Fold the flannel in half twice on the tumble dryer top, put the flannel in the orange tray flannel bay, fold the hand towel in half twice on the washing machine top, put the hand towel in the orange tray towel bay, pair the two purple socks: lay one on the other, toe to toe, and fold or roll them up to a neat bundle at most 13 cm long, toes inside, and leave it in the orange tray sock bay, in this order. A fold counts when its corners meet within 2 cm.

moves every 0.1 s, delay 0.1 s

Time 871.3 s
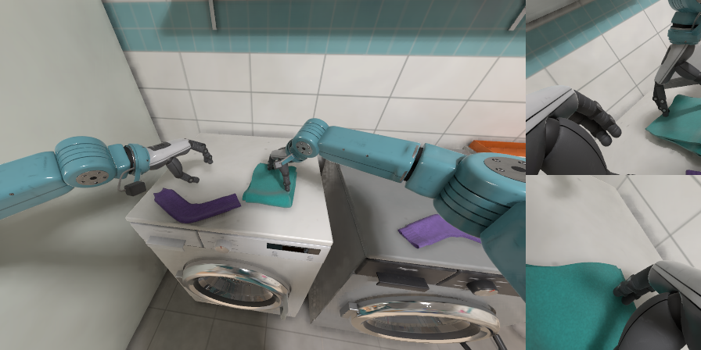C540 R512597363500600500459499591096t515488623i521606624m504606626e575543291 L457574345539587530455547424046t515484624i521423625m504422625e370551266 E509540

hold
R500502500
R500503500t501499500
hold
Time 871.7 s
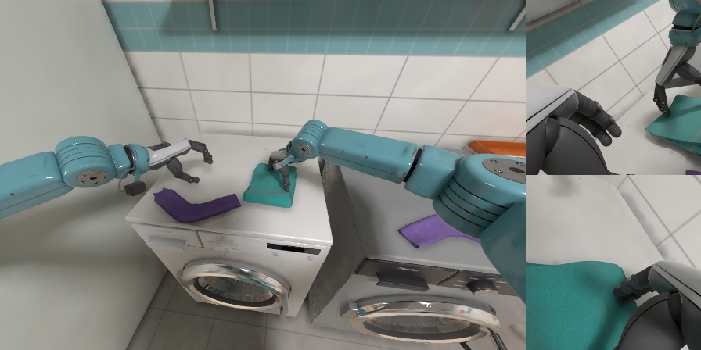C540 R512598363500600500459500591096t515488623i521606624m504606626e575544291 L457574345539587530455547424046t515484624i521423625m504422625e370551267 E509540

R500502500
hold
Rt501501500
R500502500
hold
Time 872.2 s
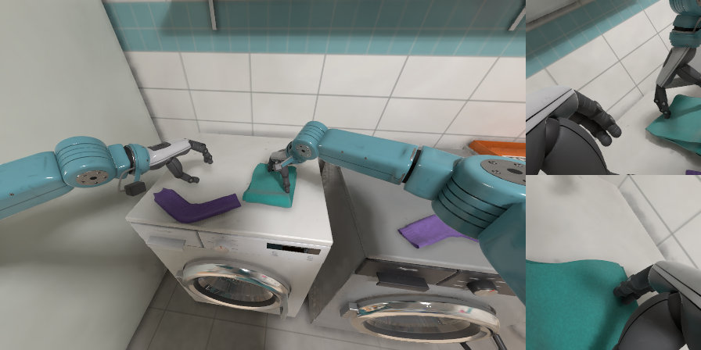C540 R512599363500600500459500591096t515488623i521606624m504606625e575544291 L457574345539587530455547424046t515484624i521423625m504422625e370551267 E509540

hold
Rt500500499
hold
Rt500500499
Rt500501500
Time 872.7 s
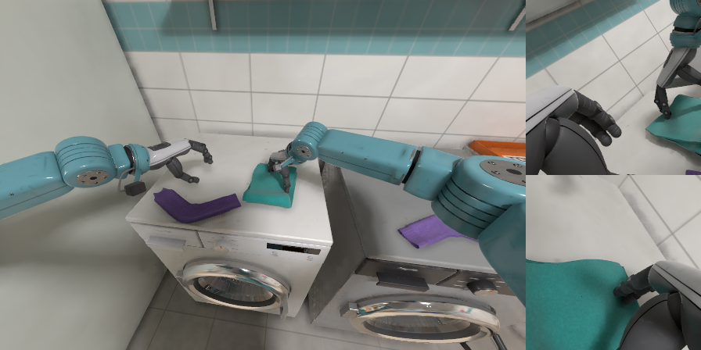C540 R512599363500600500459500591096t516490622i521606624m504606625e575544291 L457574345539587530455547424046t515484624i521423625m504422625e370551266 E509540

Rt501503501m501500500
Rt501504502
Rt501503501
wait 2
Rt499499500
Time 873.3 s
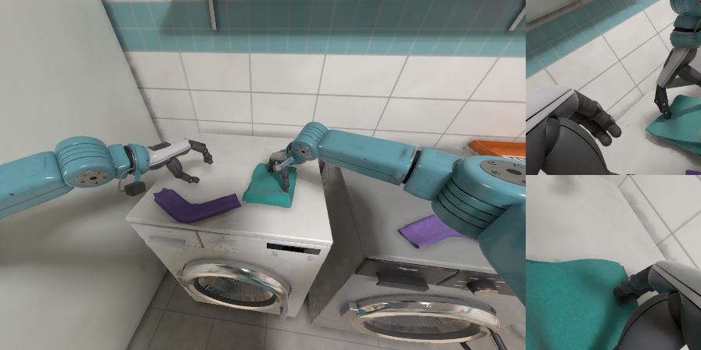C540 R512599363500600500459499591096t516493624i521606624m504606625e575544291 L457574345539587530455547424046t515484624i521423625m504422625e370551266 E509540

Rm500500499
Rt499500500
Rt499500499
hold
hold
Rm500500501
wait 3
Rm499499500
hold
hold
Rt500499500
hold
hold
R500501500m501500500
Rt501500500
R500502500
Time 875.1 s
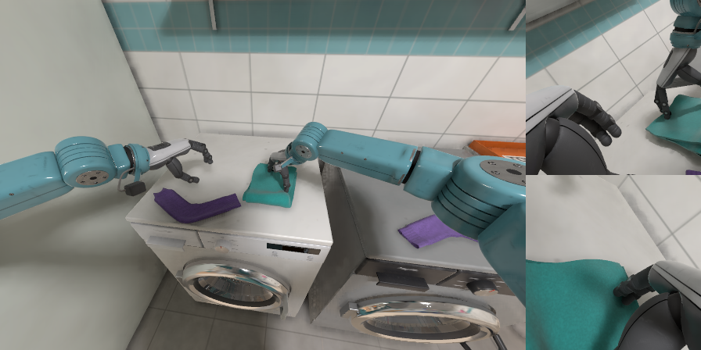C540 R512599363500600501459499591096t516492623i521606624m504606625e575544291 L457574345539587530455547424046t515484624i521423625m504422625e370551266 E509540

hold
R500502500
hold
hold
R500502500
